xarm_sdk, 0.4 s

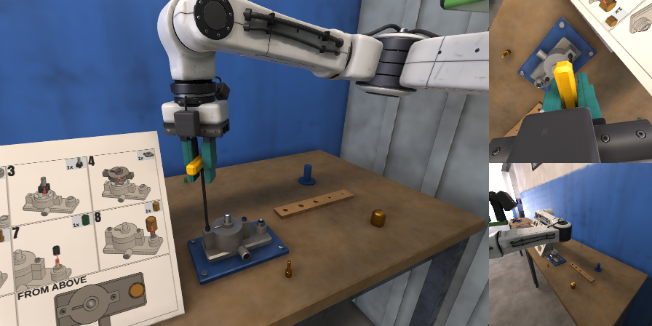R 745 317 193, 0 0 -100, 51 86 0, 20. Base. Camera 356 364 364, 88 -29 -37, -31 -95 -2
arm.set_servo_cartesian([744.9, 316.7, 192.8, -179.8, 0.0, 149.3])
arm.set_gripper_position(179)
base.move(0.0, 0.0, 0.0)

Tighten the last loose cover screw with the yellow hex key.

arm.set_servo_cartesian([744.9, 315.0, 193.0, -179.9, -0.3, 200.4])
arm.set_gripper_position(1)
